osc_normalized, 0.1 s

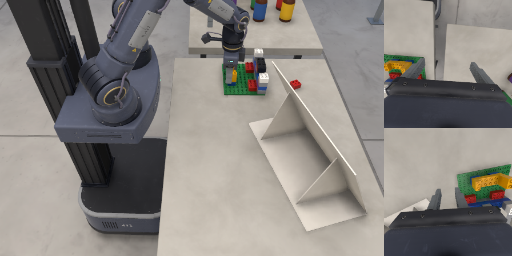R 433 4 122, 1 0 -100, 10 100 0, 32. L 367 342 163, 0 0 -100, 0 100 0, 110. Base. Camera 328 -894 851, -2 67 -75, 100 3 0

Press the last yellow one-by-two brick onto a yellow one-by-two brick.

[-0.010, -0.124, -0.007, -0.011, 0.000, -0.012, 0.34, 0.000, 0.000, 0.000, 0.000, 0.000, 0.000, -1.00, 0.000, 0.000, 0.000]
